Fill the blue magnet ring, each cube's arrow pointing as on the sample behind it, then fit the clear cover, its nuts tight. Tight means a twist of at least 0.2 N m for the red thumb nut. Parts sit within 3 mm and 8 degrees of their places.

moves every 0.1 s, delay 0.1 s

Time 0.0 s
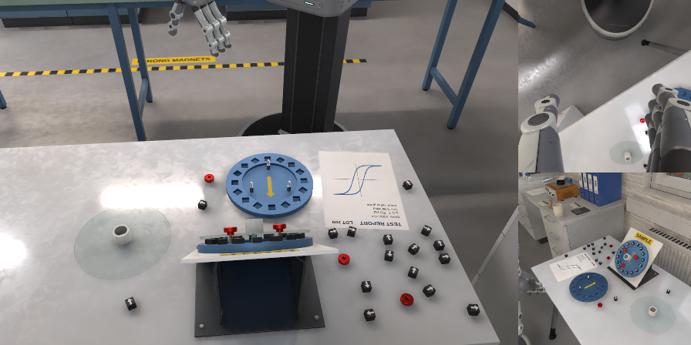C543 R453649552499600499583501444152t500408676i530590678m500590678r470590678e506523610

hold
R500497500
R500491500e500491500
R500483500e500482499
R500477500e500478500
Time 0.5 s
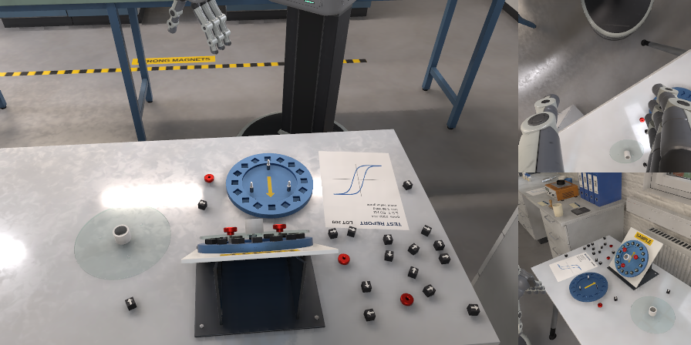C543 R453645552499600499583501444152t500408676i530590678m500590678r470590678e507521610

R500474500e501478502
R500476500e501479502
R501480500e500480500
R500481500e500480499
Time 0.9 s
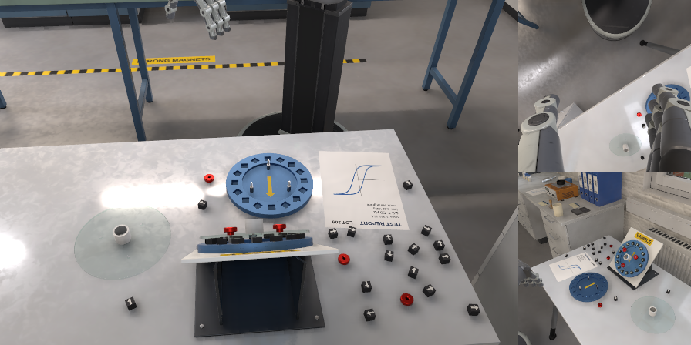C543 R453635552499600499583501444152t500408676i530590678m500590678r470590678e507512611

R500482500e499480499
R500488500e497483497
hold
R500500500
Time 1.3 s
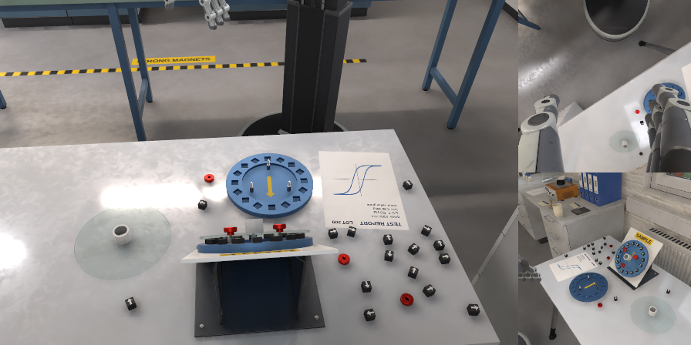C543 R453628552499600499583501444152t500408676i530590678m500590678r470590678e506503610

hold
hold
hold
B502500498
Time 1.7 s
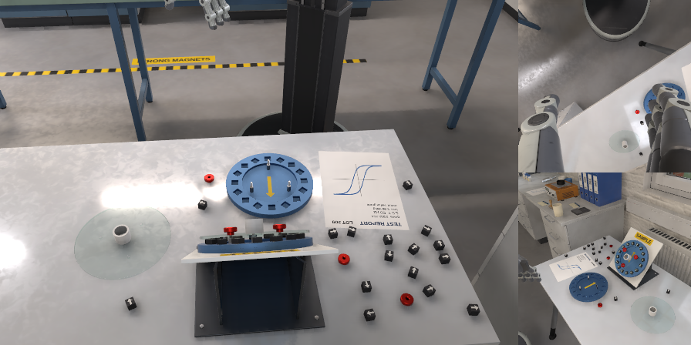C543 R453629552499600499583501444152t500408676i530590678m500590678r470590678e506503610

B512500490
B527499478
B540499468
R497502498 B546499465
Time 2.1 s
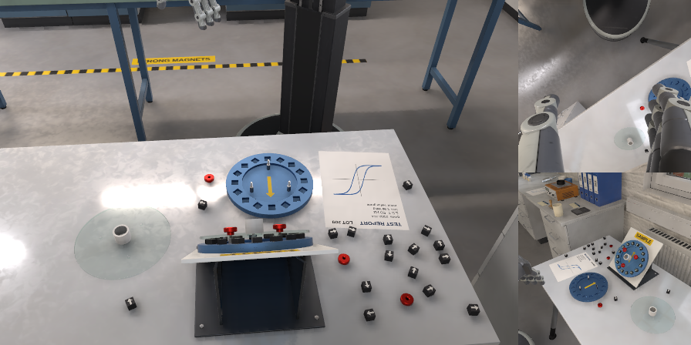C543 R444628550498600499580501440152t500408676i530590678m500590678r470590678e502503607

R499500500 B544499466
B533499472
B517500485
B510500497
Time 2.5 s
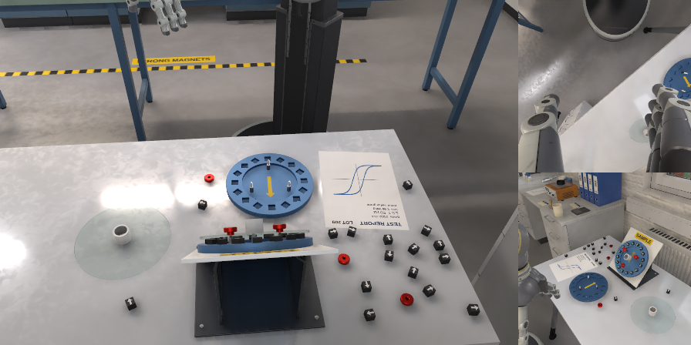C543 R424629546499600500574501433152t500408676i530590678m500590678r470590678e486503597

R504498501 B516500501
B530500501
B543500500
B552500500
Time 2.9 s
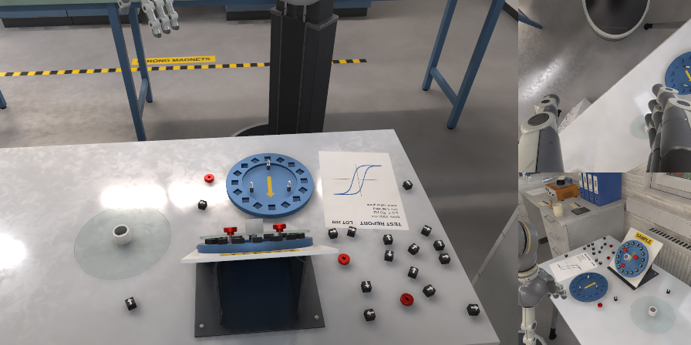C543 R419628539498600499574501433152t500408676i530590678m500590678r470590678e481503591

B557500500
B558500500
B554500500
B547500500
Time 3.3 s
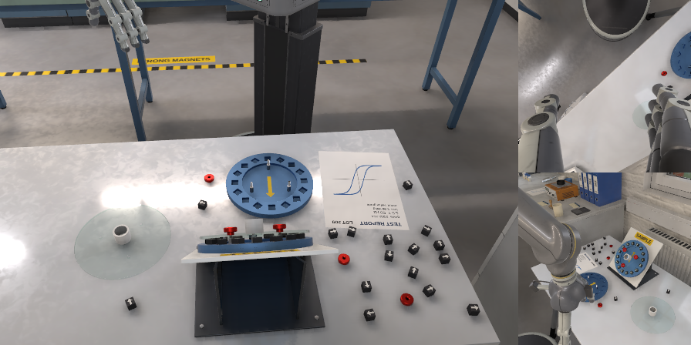C543 R402629520499600499574501433152t500408676i530590678m500590678r470590678e465503573

B536500499
B523500499
B509500501
B504500506
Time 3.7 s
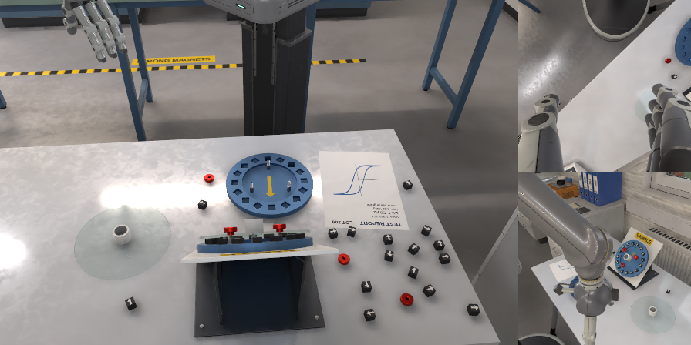C543 R392629510499600500574501433152t500408676i530590678m500590678r470590678e454503561

B505500515
B510500526
B514500536
R501500499 B518500545
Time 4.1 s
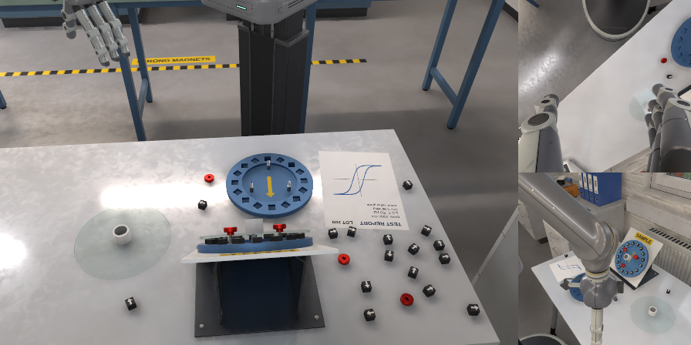C543 R396629502499600499578500437152t500408676i530590678m500590678r470590678e454503557

B521501553
B524501561
B526501566
R500500499 B528502572
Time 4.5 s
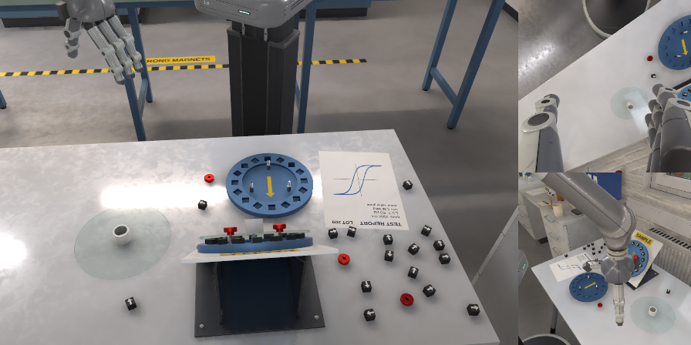C543 R407629478499600499587501451152t500408676i530590678m500590678r470590678e455503543

B530502577
B532502577
B532502579
B532502580
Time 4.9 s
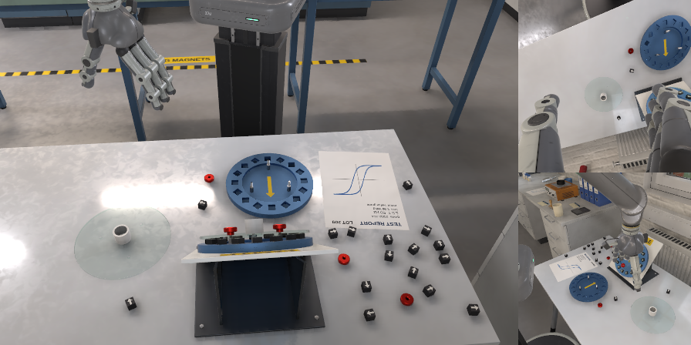C543 R430629450499600499596501473152t500408676i530590678m500590678r470590678e461503525

B531502578
B530502576
B529502572
B527502566
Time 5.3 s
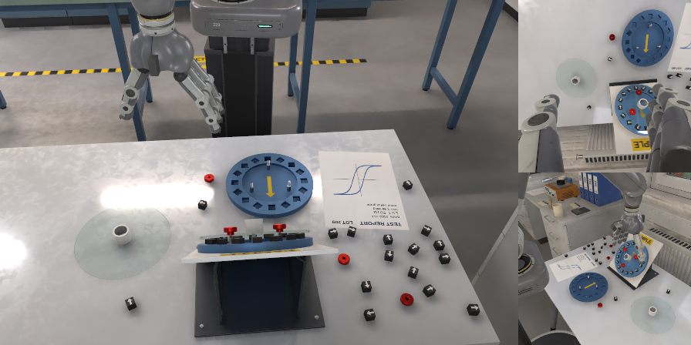C543 R458629427499600499600501496152t500408676i530590678m500590678r470590678e471503507

B524502559
B521501551
B517501542
B514501534
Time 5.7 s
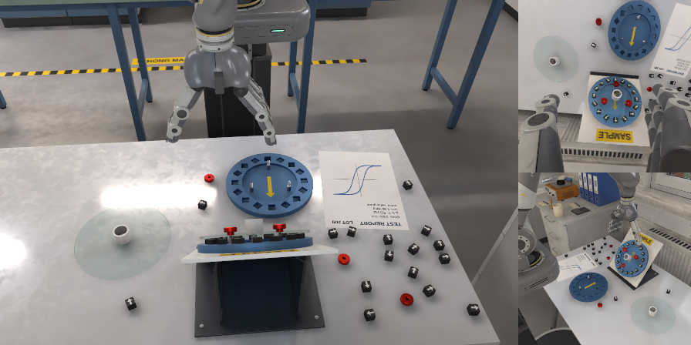C543 R482629415499600499599501514152t500408676i530590678m500590678r470590678e482503495

R499499501 B510501525
B506501514
R498500501
hold
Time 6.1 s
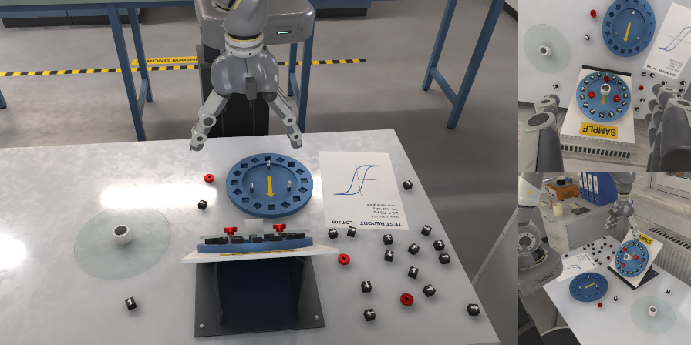C543 R492629412499600499598501520152t500408676i530590678m500590678r470590678e487503491

hold
hold
B500500500
Ri500504499r500504499
Ri500514494r500514494
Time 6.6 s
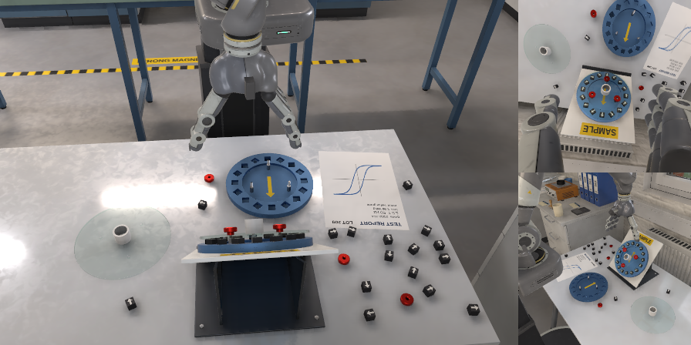C543 R491629412500600498598501520152t500408676i530590678m500590678r470590678e487503491

Ri500522488r500522488
Ri500522487r500522487
Ri500516489r500516489
Ri500513490r500513490
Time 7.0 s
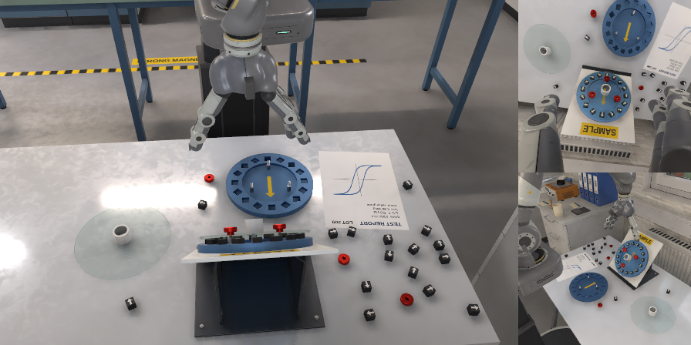C543 R491629412500600498598501520152t500407676i530610668m500590678r470610668e487503491

Ri500506495r500506495
Ri500510491r500510491
Rt500502500i500506494m500499500r500506494
R497505503500501500500t500510500m500490500
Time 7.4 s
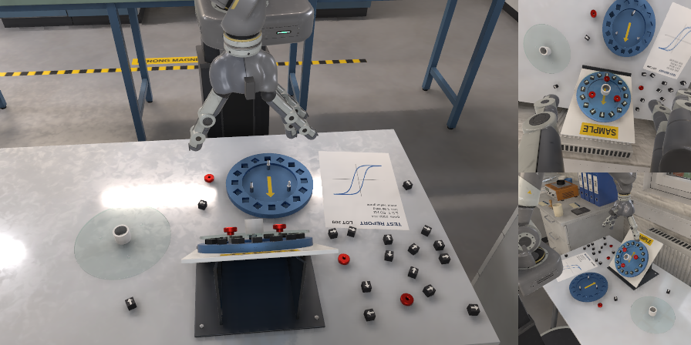C543 R491629412500600498598501520152t500407676i530621660m500590678r470621660e487503491

R494513507500503500500t500512500m500488500
R490520510500505500500t500511499m500489499
R486524513500506500500t500509499m500490499
R483527515500508500500t500507500m500489500
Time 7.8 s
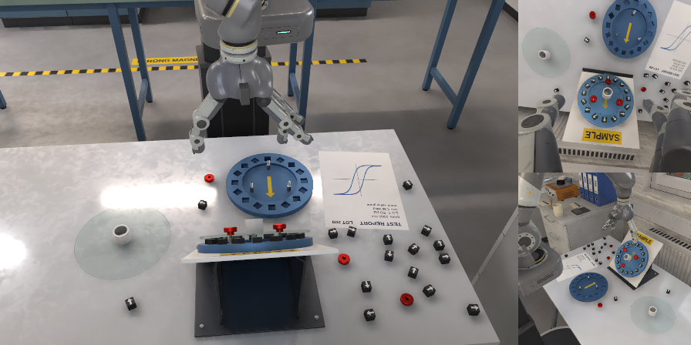C543 R489634414499600499599501516136t500419676i530620661m500578678r470620661e487503490

R480530518500510500500t500507500m500488500
R479533520500511500500t500507500m500488500
R480533521499512500500t500507500m500488500
R482533522500513500500t500507500m500488500
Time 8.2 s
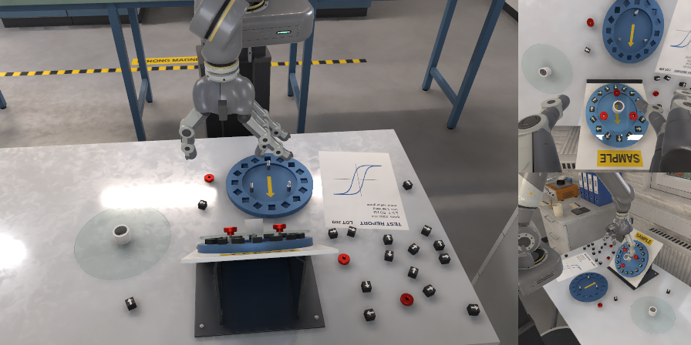C543 R481647422499600499600501502114t500427676i530619662m500565678r470619662e484505486

R484532523500513500500t500508500m500488500
R484531521500512500500t500509500m500488500
R484529519500510500500t500509500m500488500
R485527517500509500500t500509499m500488500
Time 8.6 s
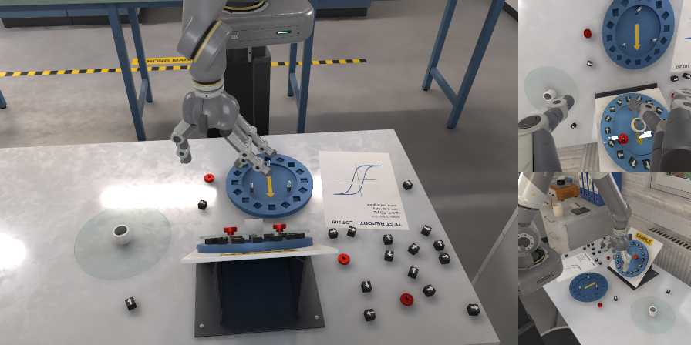C543 R473662432499600499598500482092t500435676i530619662m500550678r470619662e481509480

R487524515499508501500t500510499m500488500
R489521513499506501500t500510500m500488500
R490518511500505500500t500510500m500488500
R491516510500504500500t500512500m500494500
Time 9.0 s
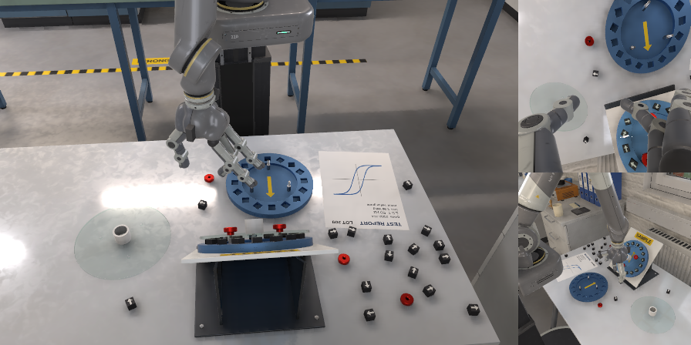C543 R467673438499600499595501470068t500445676i530619662m500537678r470619662e477514474

R492514509500504500500t500512500m500495500
R494512508500503500500t500512500m500496500
R494510506500502500500t500512500
R495506504t500512500
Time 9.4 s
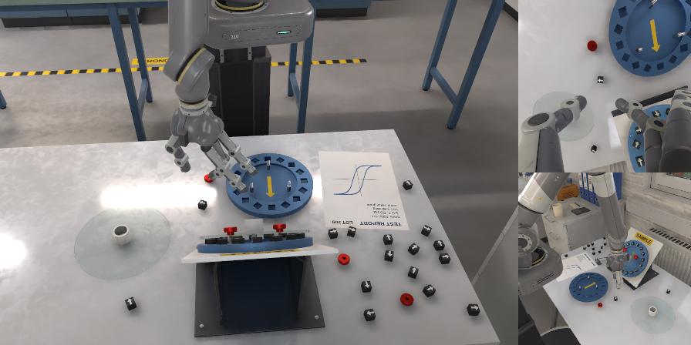C543 R464679442499600499593501464048t500458676i530619662m500529678r470619662e473517470

R498502502t500501500m500497500r500505495
Rt500508498i500503497m500486496r500503497
Rt500505500i500505495m500501500r500505495
R500500500t500507499i500504496m500494498r500504496
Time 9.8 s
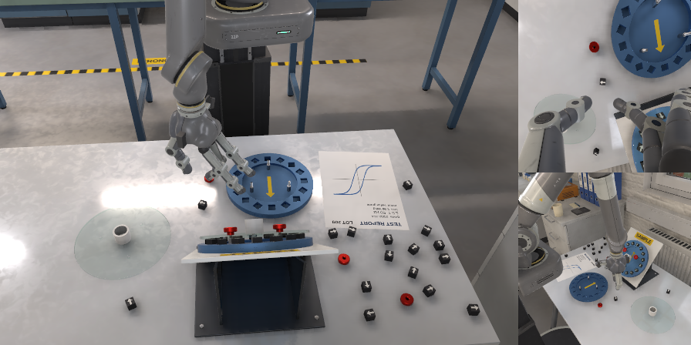C543 R463681444499600499593501464034t500466676i530619662m500523677r470619662e472518469

R500506500t500502501i500506494m500507502r500506494
R501515500
R501523501499501499500t500500501
R500526501
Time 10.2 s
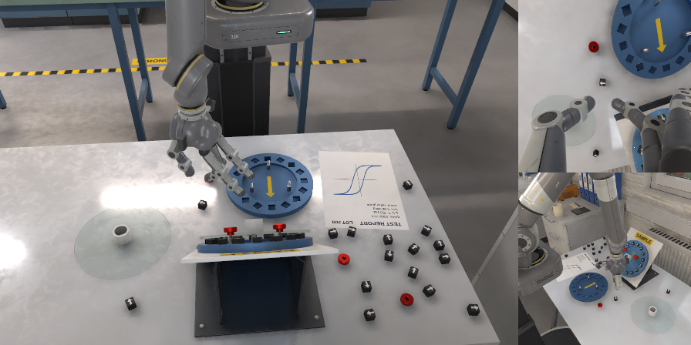C543 R463684444499600499593501464030t500471676i530619662m500524678r470618662e471521467

R500526502499500498500
R500524502m500501500
R499521501499500499500
R499518501
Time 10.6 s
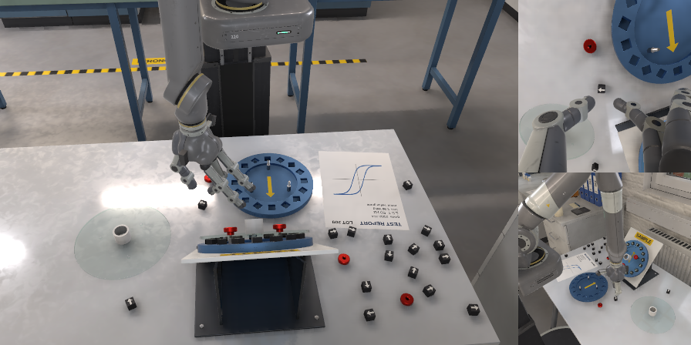C543 R463695444501600499593499463031t500471676i530619662m500526678r470619662e465530459

R500515502
R501513501
R500508501500500499500
R500503500
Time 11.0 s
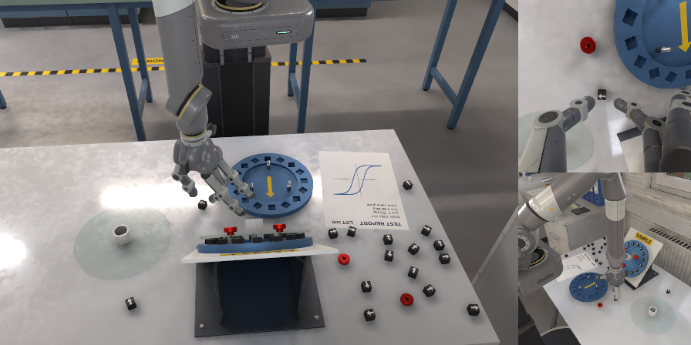C543 R463702445501600498593498463032t500471676i530619662m500526678r470619662e462537455

hold
hold
R499506501
R497513502499501500500
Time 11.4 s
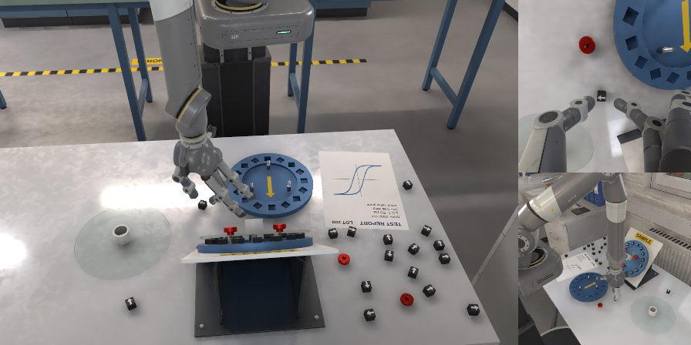C543 R463703445502600498593497463032t500471676i530619662m500526678r470619662e461537455

R497514502
R498510501
R499506501500500501500
hold
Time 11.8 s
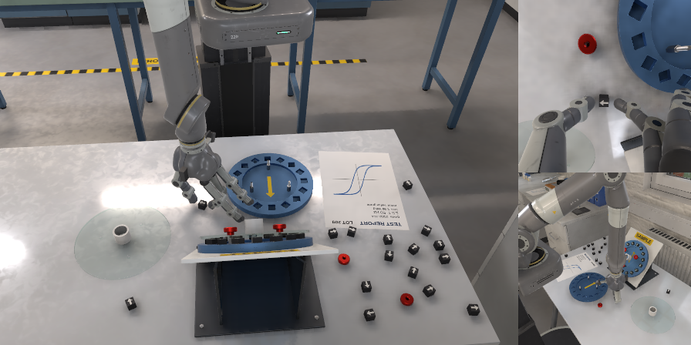C543 R462709445502600497592497462032t500471676i530619662m500526678r470619662e458542453

hold
hold
Rt500506500m500495500
hold
Rt500506500m500495500
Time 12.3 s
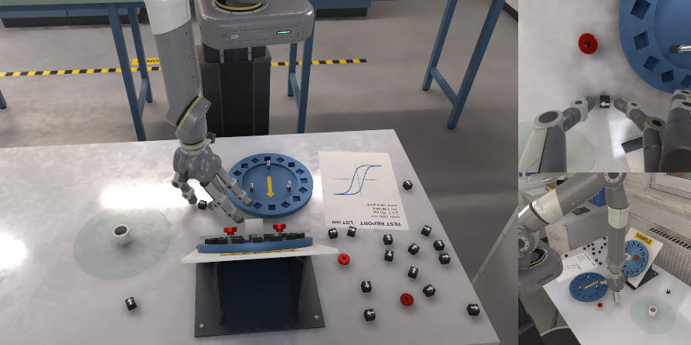C543 R462709445501600497592498462031t500472676i530619662m500526678r470619662e459543452

Rt500506500m500495500
Rt500506500m500495500
Rt500506500m500495500
Rt500506500m500495500
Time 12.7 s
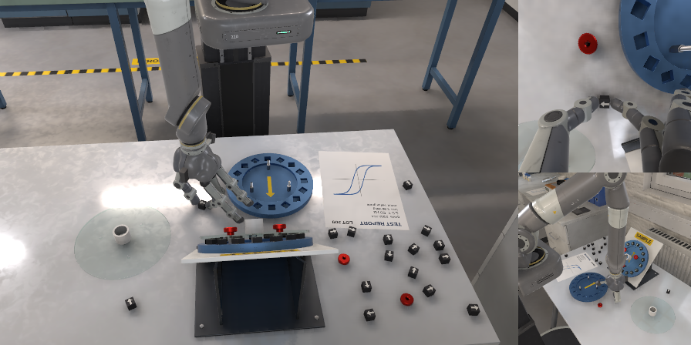C543 R462709445501600497592498462017t500479676i530619662m500520678r470619662e459543452

Rt500503498i500505495m500495498r500505495
Rt500507497i500502498m500488495r500502498
Rt500510495i500498501m500482492r500498501
Rt500511495i500495504r500495504
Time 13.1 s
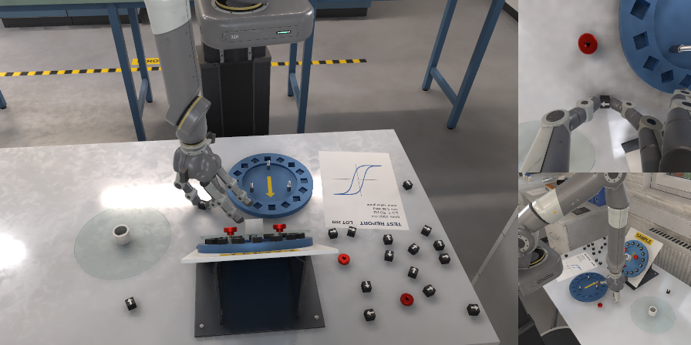C543 R462709445501600497592498462013t500481676i530618663m500518678r470618663e459543452

Rt500512495i500495504m500482493r500495504
Ri500497502r500497502
Rt500511496i500497502r500497502
hold
R500495501i500497502r500497502
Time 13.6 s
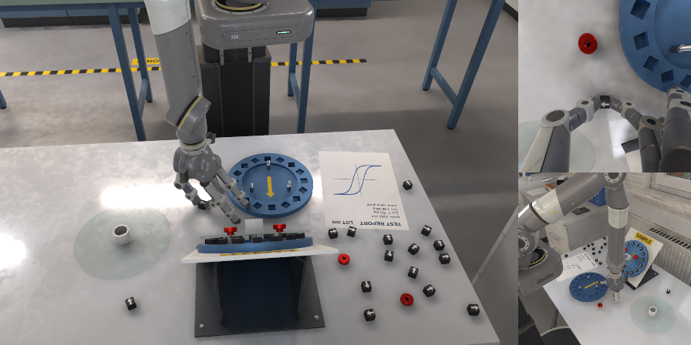C543 R462709445501600497592498462012t500482676i530609669m500518678r470609669e459543452

R500486501
R502480502500503500500
R508478504500506500500
R516481507499509500500
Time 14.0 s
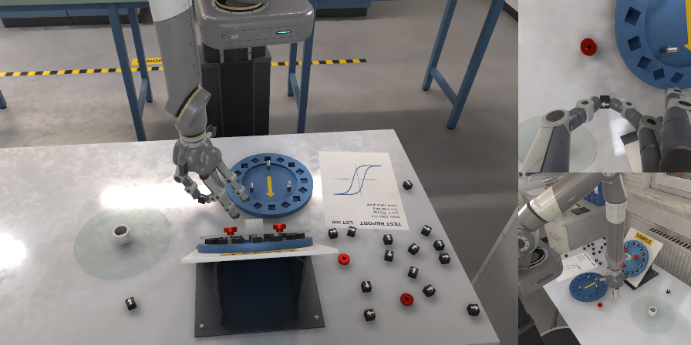C543 R463703446501600497591498459012t500482676i530607671m500518678r470607671e460538455

R524488510499512500500
R528495513499512499500
R528499514499511499500
R526500513499510500500e510500497
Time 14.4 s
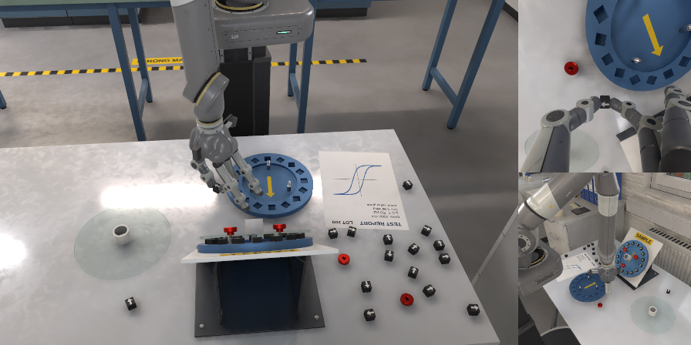C543 R473698451501600495583496444012t500482676i530607671m500518678r470607671e466532457

R524501512500509500500
R520503510500507499500
R514507507500505499500
R508510504500503500500
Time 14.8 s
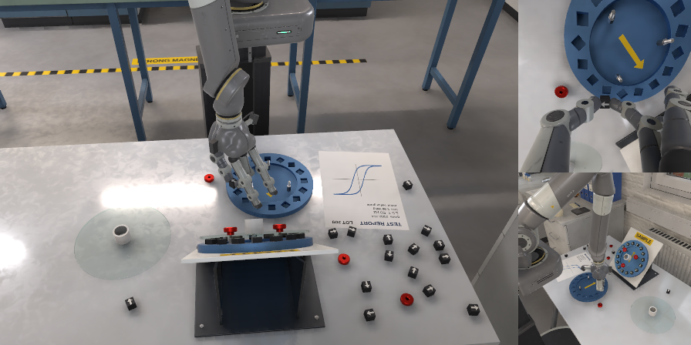C543 R483699456501600494575496434012t500482676i530607671m500518678r470607671e470533456

R504512501
R502509500
R500504500
hold
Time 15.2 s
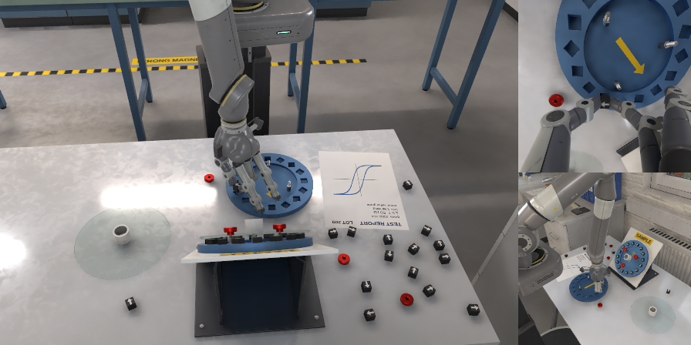C543 R485704456500600494574496433012t500482676i530607671m500518678r470607671e471538452

hold
hold
R500502499499500499500
R501504499
R501503499499500499500
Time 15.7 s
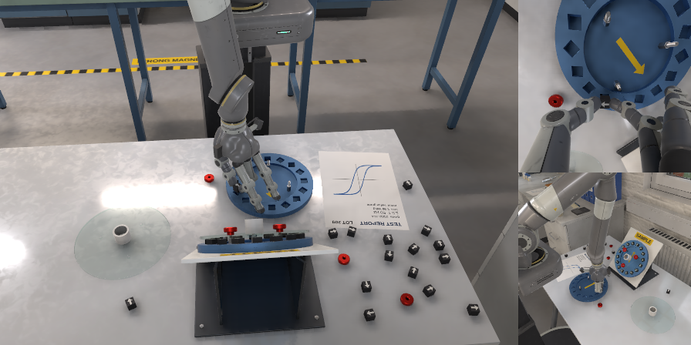C543 R485704456501600494574495433012t500482676i530607671m500518678r470607671e469539452

hold
hold
hold
hold
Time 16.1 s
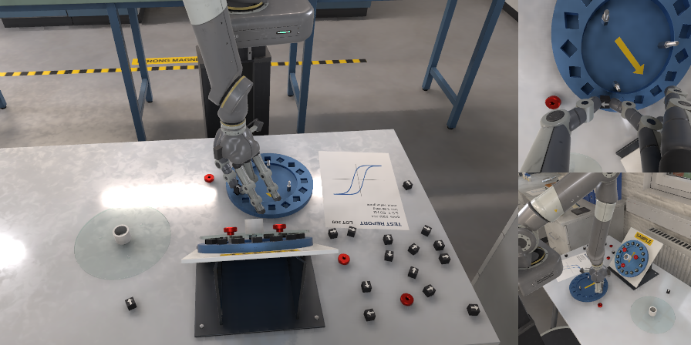C543 R485705456502600493574494433012t500482676i530607671m500518678r470607671e468540451

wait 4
R498501501
R497501501
hold
hold
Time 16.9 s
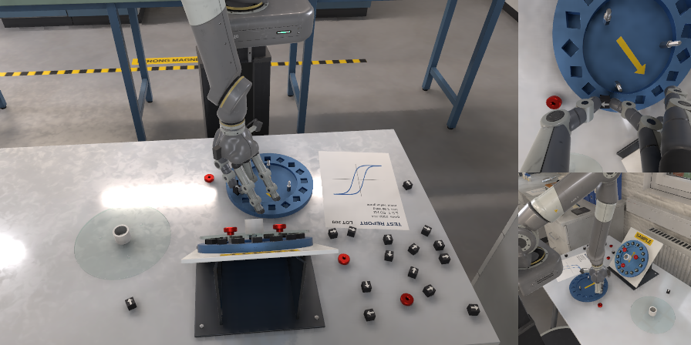C543 R485705456502600493574494433012t500482676i530607671m500518678r470607671e467540451

hold
hold
R500501500
R501501500
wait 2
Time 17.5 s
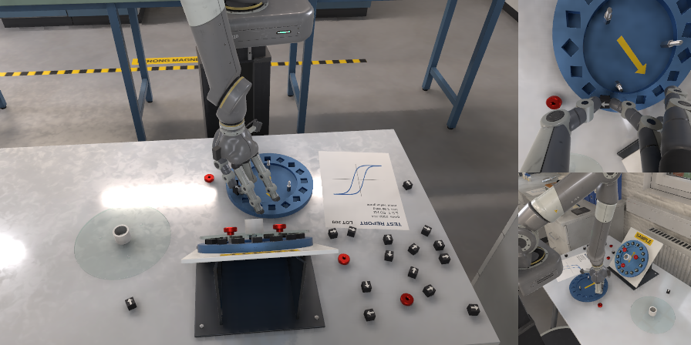C543 R485705456502600493574494433012t500482676i530607671m500518678r470607671e467541451

R500501500
hold
hold
hold
R500501500
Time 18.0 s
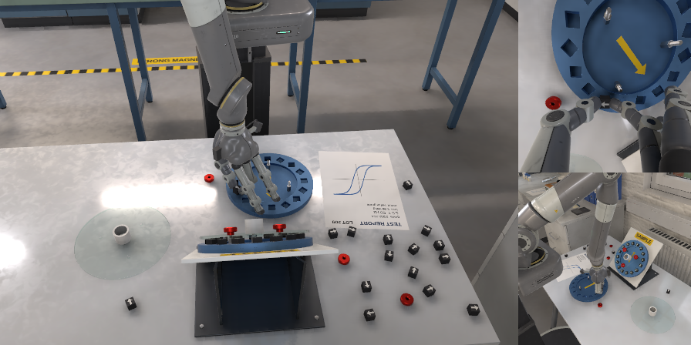C543 R485706456502600493574494433012t500482675i530607671m500518678r470607671e467541451

hold
R500502500
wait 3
R500502499
hold
hold
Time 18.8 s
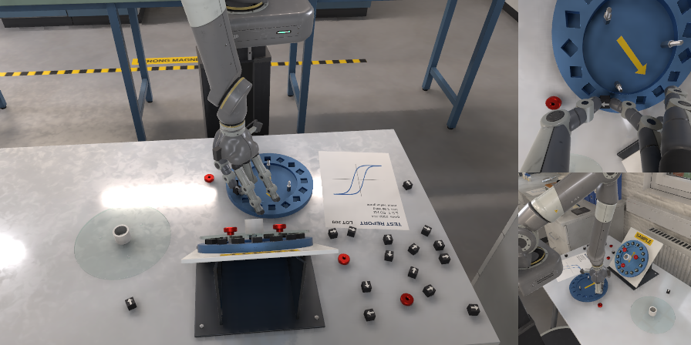C543 R485706456502600493574494433012t500482675i530607671m500518678r470607671e467541451

R500502498
hold
Ri500499501m500481492r500499501
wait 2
R500501499t500505498i500500499m500490496r500500499
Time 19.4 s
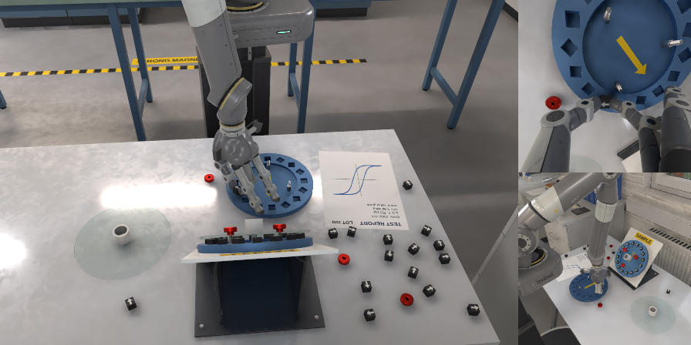C543 R485706456502600494574494433012t500482675i530607671m500518678r470607671e468541451

Rt500501500i500501499m500499500r500501499
R500500499t500498500m500501500
R499499499t500497500m500502500
R500495499t500496500i500505497m500503500r500505497
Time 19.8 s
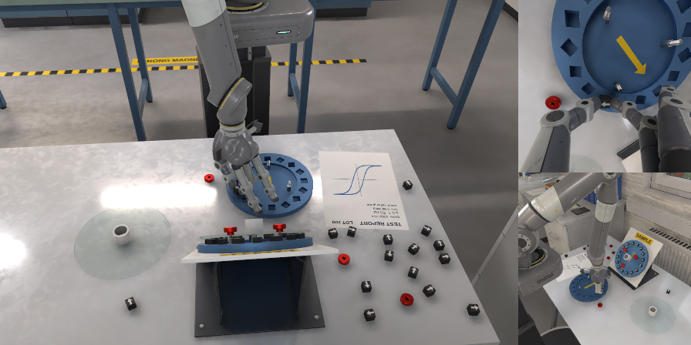C543 R485706456502600493574494433015t500482676i530602674m500520678r470602674e468541451

R500490500t500493500m500506500
R501485500i500513491m500505500r500513491
R501482500i500517488r500517488
R500488500m500501500
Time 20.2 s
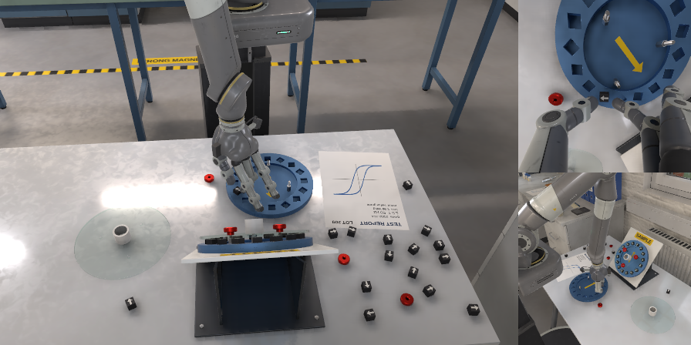C543 R485702456502600493574494433025t500476676i530607671m500524678r470607671e469536454

R500496500
Rt500499500
Ri500505496r500505496
R501499500i500505496r500505496
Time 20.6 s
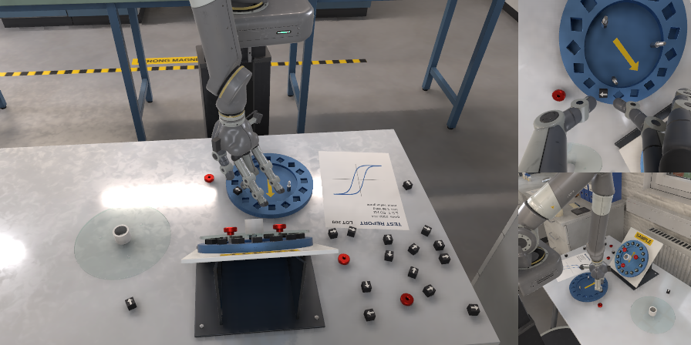C543 R485698455502600493574494433028t500473676i530620662m500525678r470620662e470533456

R503492499500501500500i500504496r500504496
R507486497500502500500
R517488494500504500500i500503498r500503498
R529493490501506500500i500503497r500505496
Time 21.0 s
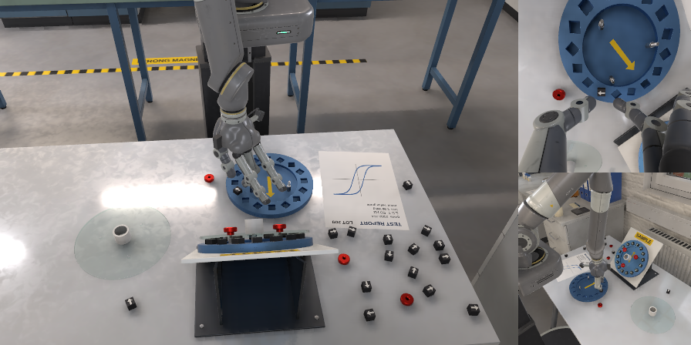C543 R486695455502600493573494432029t500473676i530621660m500525678r470621660e473529458

R537496485501508500500r500504497
R541498483500510500500r500501499
R543500482500512500500
R542501483501514499500
